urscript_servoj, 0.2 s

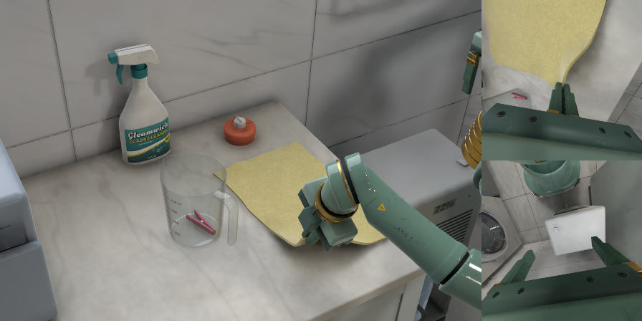R joints 137 13 -89 116 -95 102 -109, 377 6 935, 0 0 -100, 0 100 0, 110. L joints 124 147 -81 124 133 -108 99, 217 571 869, 40 0 -92, -91 5 -40, 3. Torso joints 139. Camera -478 1116 1750, 67 -39 -63, -49 -87 1
servoj([2.3847, 0.2192, -1.5502, 2.0295, -1.6529, 1.7816, -1.9017]) # right
rq_move(0) # right
servoj([2.1589, 2.5665, -1.4086, 2.1682, 2.3298, -1.8848, 1.7364]) # left
rq_move(247) # left
set_torso([0.139])

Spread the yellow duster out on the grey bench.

servoj([2.3848, 0.2187, -1.5515, 2.0281, -1.6531, 1.7818, -1.9029]) # right
servoj([2.5227, 2.5597, -1.4281, 2.1575, 2.4741, -2.3772, 2.0356]) # left
rq_move(243) # left
